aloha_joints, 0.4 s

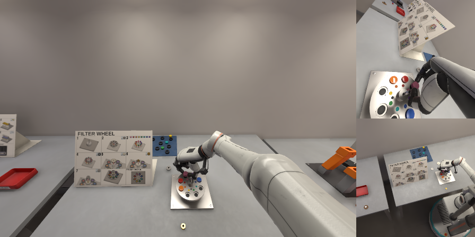R joints 3 -13 130 27 58 -99, 459 102 60, 0 0 -100, 56 83 0, 9, tips 25 44 154, 25 86 156, 9 63 90, -14 60 80, -31 60 72. Torso joints 384. Base. Camera 32 154 629, 88 -2 -47, -3 -100 0
[0.060, -0.220, 2.275, 0.468, 1.018, -1.735, 0.07, 0.025, 0.044, 0.154, 0.025, 0.086, 0.156, 0.009, 0.063, 0.090, -0.014, 0.060, 0.080, -0.031, 0.060, 0.072, 0.384, 0.000, 0.000, 0.000]

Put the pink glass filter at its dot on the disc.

[0.060, -0.214, 2.288, 0.485, 0.999, -1.748, 0.00, 0.024, 0.048, 0.153, 0.025, 0.082, 0.154, 0.009, 0.063, 0.090, -0.014, 0.061, 0.080, -0.030, 0.059, 0.073, 0.384, 0.000, 0.000, 0.000]
